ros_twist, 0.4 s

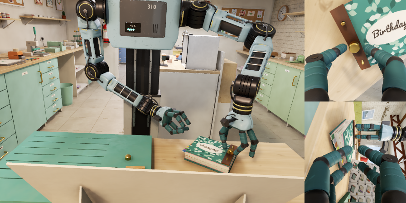R 300 187 70, 68 73 -12, 7 10 99, 9, tips 18 -13 131, 19 13 131, -19 13 131, -19 -13 131. L 432 344 62, -1 0 -100, -84 -54 1, 29, tips 18 22 131, 19 -22 131, -19 -56 131, -19 56 131. Base. Camera 1062 40 441, -94 2 -33, 0 100 4

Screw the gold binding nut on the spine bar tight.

right_twist: {linear: {x: 0.000, y: 0.000, z: 0.000}, angular: {x: 0.00, y: 0.00, z: 0.00}}
right_gripper: {position: 0.010}
right_thumb: {thumb_x: 0.000, thumb_y: 0.000, thumb_z: 0.000}
right_index: {index_x: 0.000, index_y: 0.000, index_z: 0.000}
right_middle: {middle_x: 0.000, middle_y: 0.000, middle_z: 0.000}
right_ring: {ring_x: 0.000, ring_y: 0.000, ring_z: 0.000}
left_twist: {linear: {x: -0.011, y: -0.032, z: 0.001}, angular: {x: 0.01, y: 0.01, z: 1.99}}
left_gripper: {position: 0.029}
left_thumb: {thumb_x: 0.000, thumb_y: 0.000, thumb_z: 0.000}
left_index: {index_x: 0.000, index_y: 0.000, index_z: 0.000}
left_middle: {middle_x: 0.000, middle_y: 0.000, middle_z: 0.000}
left_ring: {ring_x: 0.000, ring_y: 0.000, ring_z: 0.000}
cmd_vel: {linear: {x: 0.000, y: 0.000}, angular: {z: 0.000}}
